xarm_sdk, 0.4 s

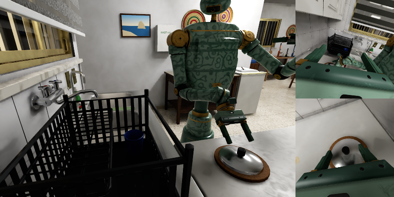R 535 -164 92, 78 -5 -62, -6 -100 -1, 83. L 433 99 463, 14 -99 -7, -99 -14 1, 110. Camera 944 -621 442, -92 20 -33, 21 98 -1
right.set_servo_cartesian([535.3, -163.9, 91.6, -179.4, -51.6, -4.1])
right.set_gripper_position(641)
left.set_servo_cartesian([432.6, 98.6, 462.9, 172.1, -86.0, -74.2])
left.set_gripper_position(850)

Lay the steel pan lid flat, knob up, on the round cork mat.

right.set_servo_cartesian([481.5, -160.1, 147.3, -179.4, -51.5, -4.1])
right.set_gripper_position(680)
left.set_servo_cartesian([432.4, 98.4, 463.0, 172.6, -86.0, -74.7])
